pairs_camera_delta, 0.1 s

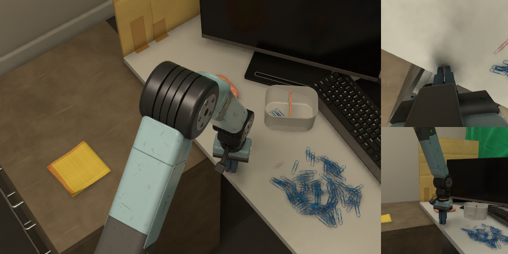R 112 108 1747, 3 55 83, 98 16 -14, 7. Camera 2281, -3 -55 -83

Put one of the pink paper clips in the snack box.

position x=-1 y=-3 z=-6 rotation rx=+0.1 ry=+0.0 rz=+0.0 grip=-7
